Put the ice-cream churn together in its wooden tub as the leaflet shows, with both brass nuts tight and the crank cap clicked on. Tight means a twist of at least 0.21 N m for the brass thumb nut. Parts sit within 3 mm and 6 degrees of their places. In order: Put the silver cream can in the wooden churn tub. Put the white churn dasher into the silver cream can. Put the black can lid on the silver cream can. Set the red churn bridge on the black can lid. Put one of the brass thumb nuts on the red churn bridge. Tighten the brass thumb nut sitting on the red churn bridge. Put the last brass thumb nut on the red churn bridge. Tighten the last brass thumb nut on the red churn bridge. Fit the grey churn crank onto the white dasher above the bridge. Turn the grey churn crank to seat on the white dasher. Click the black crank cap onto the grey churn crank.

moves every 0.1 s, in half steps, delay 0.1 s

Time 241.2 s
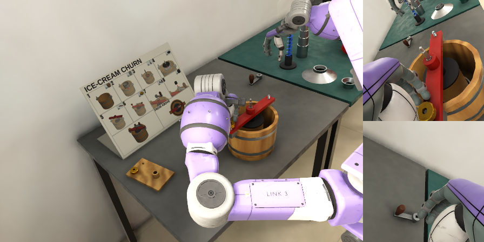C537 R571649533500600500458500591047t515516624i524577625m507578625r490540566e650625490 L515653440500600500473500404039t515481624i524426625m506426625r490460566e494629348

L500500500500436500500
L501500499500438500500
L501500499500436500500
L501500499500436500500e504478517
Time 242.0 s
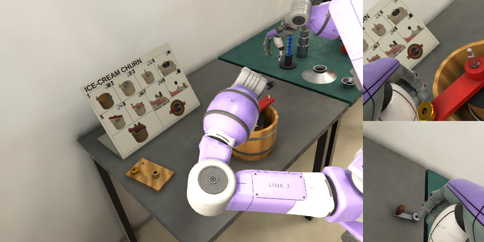C537 R571649533500600500458500591047t515516624i524577625m507578625r490540566e650625490 L515653439500600500563500422039t515481624i524426625m506426625r490460566e495622354

L501500501500438500500
L501498501499450501500
L500498500499464501500
L500500500500480500500
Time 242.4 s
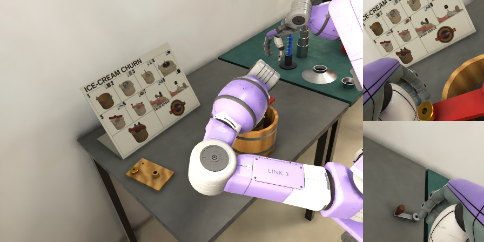C537 R571649533500600500458500591047t515516624i524577625m507578625r490540566e650626490 L515653439500600500587500450039t515481624i524426625m506426625r490460566e497618363

hold
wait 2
Lt500495500i499505500m501505500
Lt500489500i499511500m501510500
Lt500495500i499502500m500501500
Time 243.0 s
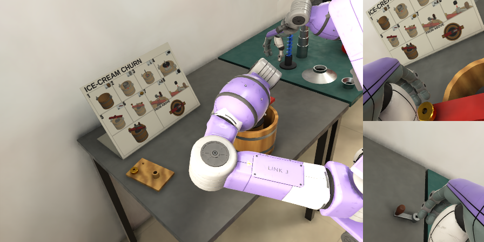C537 R571649533500600500458500591047t515516624i524577625m507578625r490540566e650626490 L515653439500600500588500453034t515478624i524429625m506429625r490460566e497618364

Lt501482495i499508498m499507497r500500498
Lt500499500i500503500m500503500r500500501
Lt500503501i501503501m500503501r500500501
Lt500495499i500501499m500500501r500500501
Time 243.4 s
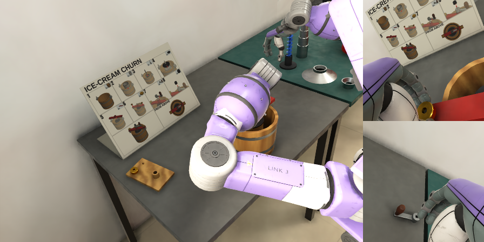C537 R571649533500600500458500591047t515516624i524577625m507578625r490540566e650626490 L515653439500600500588500453023t515473624i524434626m506435625r490460566e497618364

Lt502476492i499509497m500507497r500500497
Lt504463484i497516494m499515493
Lt504465484i498517494m499515493r500500497
Lt504465484i497519493m499517492r500500497
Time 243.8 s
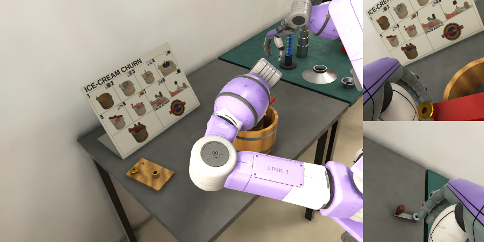C537 R571649533500600500458500591047t515516624i524577625m507578625r490540566e650626490 L515653439500600500588500453018t515469623i524435625m505436624r490460563e497618364

Lt504466485m500516493
Lt504469487i497517495m501514494r500500497
Lt503471488i498516495m501513495r500499497
Lt503473490i499514496m500511496
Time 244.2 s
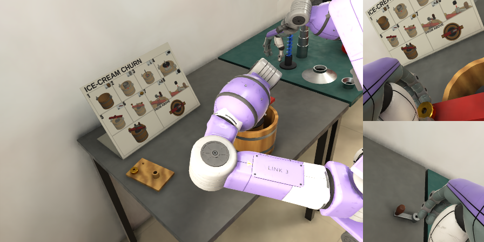C537 R571649533500600500458500591047t515516624i524577625m507578625r490540566e650626490 L515653439500600500588500453019t515470624i523435625m506436624r490459560e497618364

Lt502476491i499512496m500510496r500499497
Lt502479493i499511497m500509497
Lt501481494i498509497m500507497r500499498
Lt501483494
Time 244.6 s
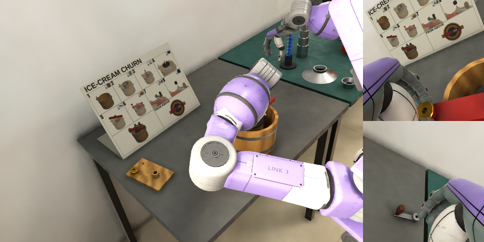C537 R571649533500600500458500591047t515516624i524577625m507578625r490540566e650626490 L515653439500600500588500453019t515470624i523435625m506436624r490457556e497618364

Lt501483495i498508498r500499499
Lt501482494
L500500500500504500500t502479493i499510497m500508497
L500500500500514500500
L497500500500528500500
L497500500500540500500
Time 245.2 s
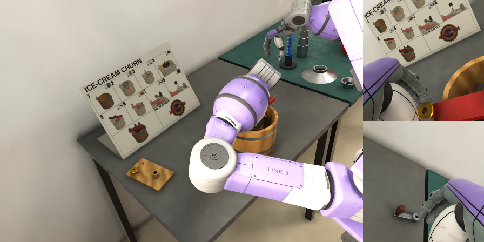C537 R571649533500600500458500591047t515516624i524577625m507578625r490540566e650626490 L515653439500600500583500444019t515470624i524436625m506436624r490457556e496619362

L497500500500546500500e494510459
L499502501500548500500
L499502501500548500500
L499500501500548500500
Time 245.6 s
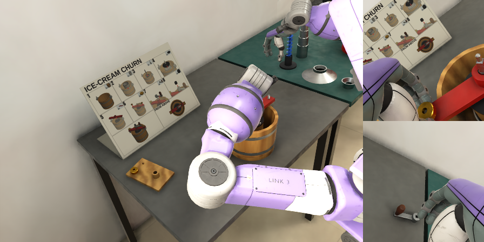C537 R571649533500600500458500591047t515516624i524577625m507578625r490540566e650626490 L515653439500600500559500419019t516470624i524436625m506437624r490457556e495622354

L499500501500548500500
L499500501501548499500
L499502501501548499500e497512476
L499502501500548500500
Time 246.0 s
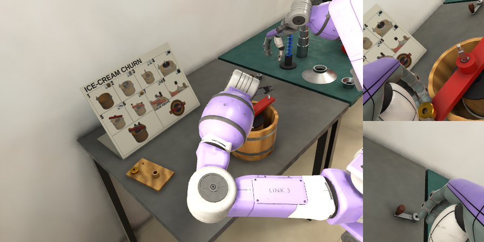C537 R571649533500600500458500591047t515516624i524577625m507578625r490540566e650625490 L515653439500600500527500404019t516470624i524436625m506437624r490457556e495625348

L499500501500548500500
L499502501500548500500
L499502501501548499500t500479493
L500500500500548500500
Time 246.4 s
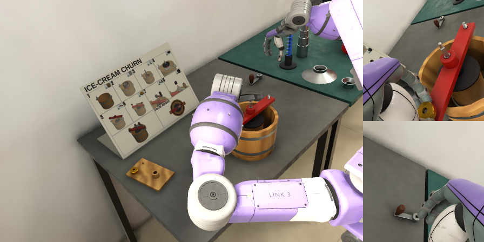C537 R571649533500600500458500591047t515516624i524577625m507578625r490540566e650625490 L515653439500600500492500400019t516470624i524436625m506437624r490457556e494628347

L500500500500548500500
L500502503500548500500e499502516
L500502503499548499500
L500500503500548500500
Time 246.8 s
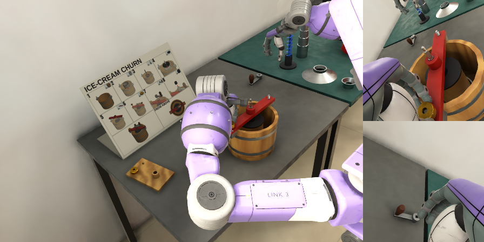C537 R571649533500600500458500591047t515516624i524577625m507578625r490540566e650625490 L514653439500600500458500409019t515470624i524435625m506436625r490457556e494629350

L500502503500548500500
L501502501500548500500
L501500501500548500500
L500500503499548501500
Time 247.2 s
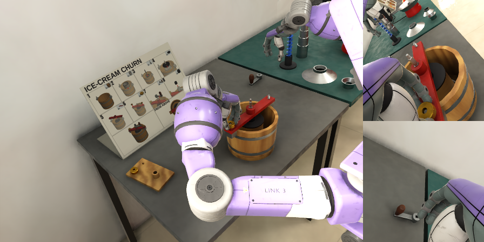C537 R571649533500600500458500591047t515516624i524577625m507578625r490540566e650625490 L514653440500600501429501429019t515470624i524436625m506436625r490457556e494631356

L500502503499544501500
L500502500497534500500
L500502500499522499500
hold
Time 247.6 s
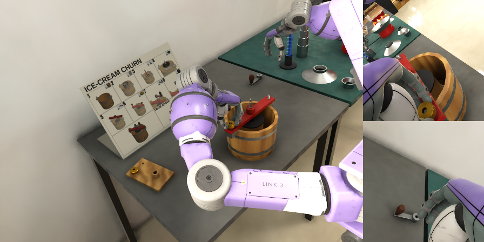C537 R571649533500600500458500591047t515516624i524577625m507578625r490540566e650625490 L514653440500600500414500449019t515470624i524435625m506436625r490457556e495632363

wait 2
Lt500490497i499505498m500504498
Lt501500500i500500501m500501500
Lt500501500i500499500m500499500
Lt500501500i500499500m500498500
Lt500501500i500498500m500498500
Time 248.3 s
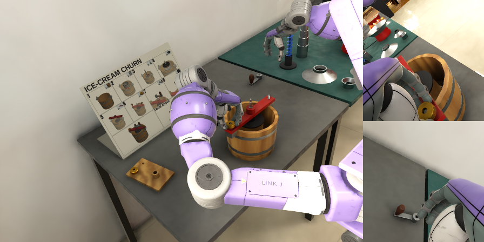C537 R571649533500600500458500591047t515516624i524577625m507578625r490540566e650625490 L514654440500600500413500450023t515472624i524434625m506434625r490457556e495632363

Lt500502500i500497500m500497500
Lt500509500i500492500m500493500r500501504
Lt500508500i500494500m500493500r500502506
Lr500503507
Lr500501505
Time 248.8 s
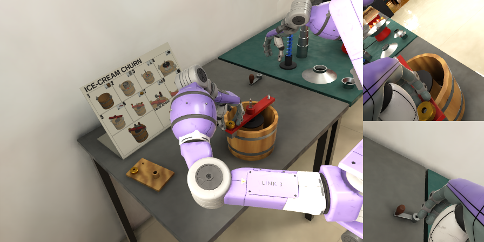C537 R571649533500600500458500591047t515516624i524577625m507578625r490540566e650625490 L514654440500600500413500450038t515480624i524427625m506427625r490459560e495632363

Lr500500504
Li499499500
Lr500500502
hold
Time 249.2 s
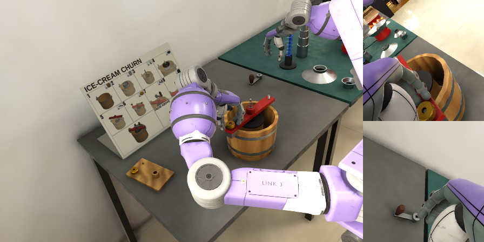C537 R571649533500600500458500591047t515516624i524577625m507578625r490540566e650625490 L514654440500600500413500450040t515481624i523426625m506426625r490460566e495632363

hold
L500500500500486500500e498492487
L500500500500472500500
L500498500500456500500
L500498500500444500500
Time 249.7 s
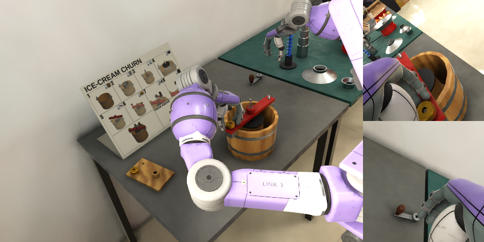C537 R571649533500600500458500591047t515516624i524577625m507578625r490540566e650625490 L514654440500600500424500435040t515481624i523426625m506426625r490460566e494631358

L501498499500436500500
L501500499501436501500
L500500500501436501500e501486460
L500500500500436500500
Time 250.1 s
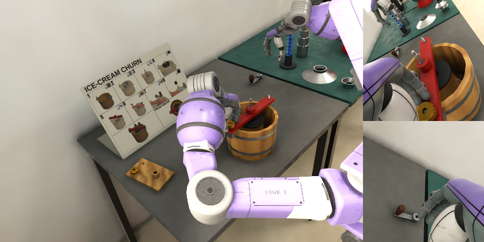C537 R571649533500600500458500591047t515516624i524577625m507578625r490540566e650625490 L515654440500600500457500410040t515481624i523426625m506426625r490460566e494629349

L501500499500436500500
L501500499501436499500
L500500500501436499500
L500500500500436500500e505478507
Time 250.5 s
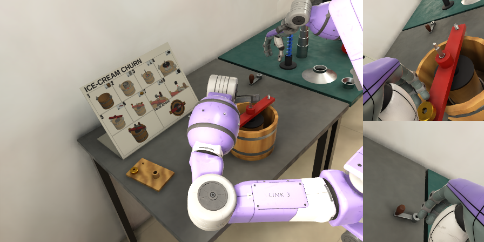C537 R571649533500600500458500591047t515516624i524577625m507578625r490540566e650625490 L514654439500600500509500400040t515481624i523426625m506426625r490460566e494627347

L501500501500436500500
L503498500500438500500
L503500500500436500500
L501500501500436500500
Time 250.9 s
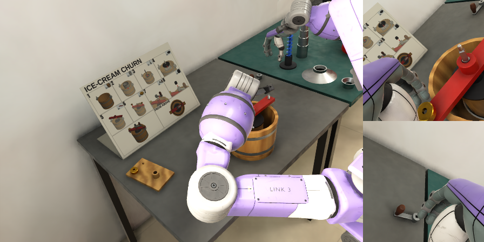C537 R571649533500600500458500591047t515516624i524577625m507578625r490540566e650626490 L515653439500600500548500412040t515481624i523426625m506426625r490460566e495622352

L500500500500436500500e508474548
L500500500500438500500
L500500500500450500500
L500500500500464500500
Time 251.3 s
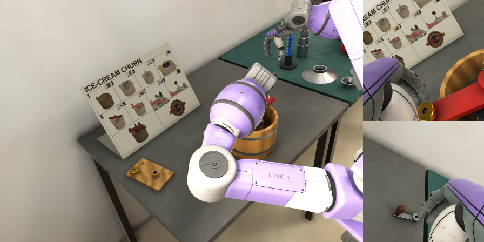C537 R571649533500600500458500591047t515516624i524577625m507578625r490540566e650625490 L515653439500600501582500442040t515481624i523426625m506426625r490460566e497618361

L500500500499480501500
hold
hold
Lt500498500i500503500m500502500
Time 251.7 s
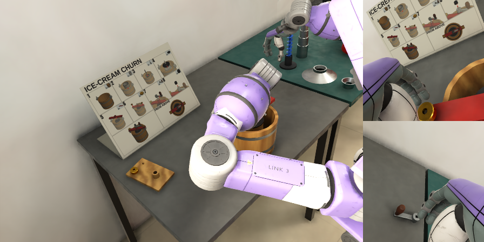C537 R571649533500600500458500591047t515516624i524577625m507578625r490540566e650625490 L515653439499600500588501453040t515481624i523426625m506426625r490460566e497617364

Lt500492500i500508500m500507500
Lt500489500i500511500m500511500
Lt500495500i500502500m500501500
Lt501482495i499508497m500507497r500500498
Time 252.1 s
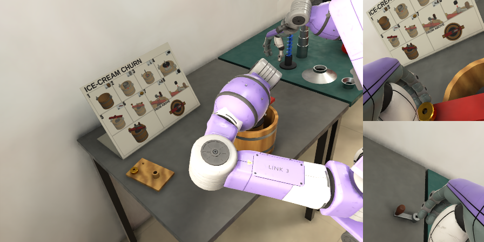C537 R571649533500600500458500591047t515516624i524577625m507578625r490540566e650625490 L515653439499600500588500453024t515473624i523434626m506435625r490460566e497617364

Lt503469488i498515495m500513494r500500497
Lt504465485i498517494m500516493
Lt505464483i498519494m499515494r500500497
Lt505462482i498519493r500500497
Lt505465483i497518493m499514494
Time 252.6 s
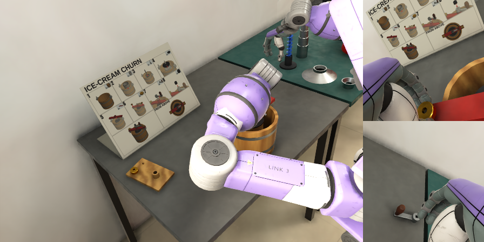C537 R571649533500600500458500591047t515516624i524577625m507578625r490540566e650625490 L515654439500600500588500453018t515470623i524436625m505437623r490460562e497617364

Lt504468486i497515495m500512495r500500497
Lt503472488i497513495m501510496
Lt503475490i498512496m500508497r500499497
Lt503477491i498511496m500507497
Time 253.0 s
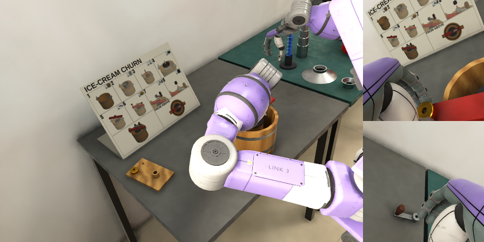C537 R571649533500600500458500591047t515516624i524577625m507578625r490540566e650625490 L515653439500600500588500453019t515470623i523435625m506437624r490460559e497617364

Lt502479492i499510497r500499498
Lt502480493m500506497r500499498
Lt502479493m500507497r500499499
L499500501500502500500t503477492i498511497r500498499
L499500501500510500500
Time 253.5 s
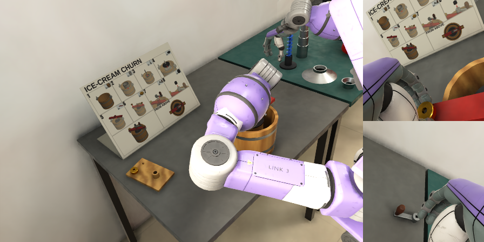C537 R571649533500600500458500591047t515516624i524577625m507578625r490540566e650625490 L515654439499600500587500452019t515470623i523435625m506437623r490457556e497617364

L497500500501520499500
L497500500500532500500
L499500501500542500500
L499500501500548500500e494512459
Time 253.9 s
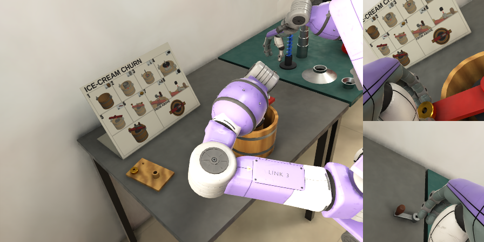C537 R571649533500600500458500591047t515516624i524577625m507578625r490540566e650625490 L515654439500600500576500435019t516470623i523435625m506437623r490456555e496619359

L499500501500550500500
L499500501500550500500
L499500501501548499500
L500500503501548499500t501478492i499511496
